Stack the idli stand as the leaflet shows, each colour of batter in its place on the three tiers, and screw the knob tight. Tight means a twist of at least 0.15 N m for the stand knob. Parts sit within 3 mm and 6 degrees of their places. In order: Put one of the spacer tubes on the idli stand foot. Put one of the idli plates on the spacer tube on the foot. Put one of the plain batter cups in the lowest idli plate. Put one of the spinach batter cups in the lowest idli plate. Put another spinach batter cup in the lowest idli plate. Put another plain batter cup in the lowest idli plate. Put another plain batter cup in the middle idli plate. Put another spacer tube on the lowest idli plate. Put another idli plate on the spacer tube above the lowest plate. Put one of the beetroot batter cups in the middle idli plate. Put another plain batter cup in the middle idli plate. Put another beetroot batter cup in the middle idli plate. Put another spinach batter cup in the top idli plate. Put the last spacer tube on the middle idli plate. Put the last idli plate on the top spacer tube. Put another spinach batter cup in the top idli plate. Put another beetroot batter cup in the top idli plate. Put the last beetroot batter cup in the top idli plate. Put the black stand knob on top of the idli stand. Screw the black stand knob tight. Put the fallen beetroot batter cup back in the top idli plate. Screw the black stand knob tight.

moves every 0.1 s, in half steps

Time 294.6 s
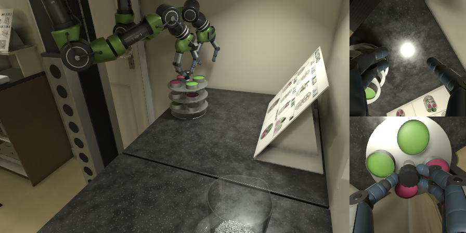C529 R507576487500600500415500448025t500479644i512521646m488521646e413542450 L532576528500600500594500533060t500539645i512462646m488462647e436541550

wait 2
Rt500509498i500492498m500493498
Rt500503499i500497499m500498499
Rt500499500i500501500m500501500
Rt500498500i500502500m500502500
Rt500497500i500503500m500503500
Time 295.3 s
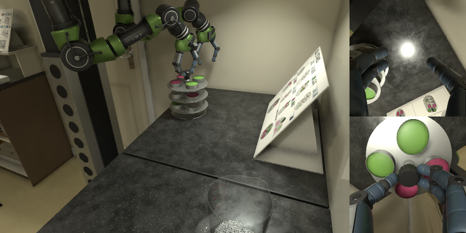C529 R507576487500600500415500448029t500477645i512523647m488523646e413542450 L532576528500600500594500533060t500539645i512462646m488462647e436541550

Rt500496500i500504500m500504500
Rt500494500i500506500m500506500
hold
Ri500503500
